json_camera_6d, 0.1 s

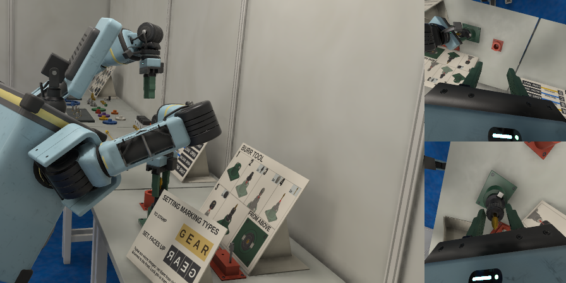R -163 154 1566, -10 97 22, 42 -16 89, 44. L -217 -160 1723, -3 100 7, -37 -7 93, 55. Camera 634, 9 -97 -22
{"right": {"position": [-0.163, 0.154, 1.566], "rotation": [-0.901, -0.179, 0.395, 0.423, -0.160, 0.892], "gripper": 0.044}, "left": {"position": [-0.217, -0.160, 1.723], "rotation": [-0.929, -0.001, -0.371, -0.370, -0.074, 0.926], "gripper": 0.055}}

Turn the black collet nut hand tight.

{"right": {"position": [-0.163, 0.154, 1.566], "rotation": [-0.922, -0.170, 0.348, 0.375, -0.169, 0.911], "gripper": 0.050}, "left": {"position": [-0.217, -0.160, 1.723], "rotation": [-0.929, -0.001, -0.371, -0.370, -0.074, 0.926], "gripper": 0.055}}
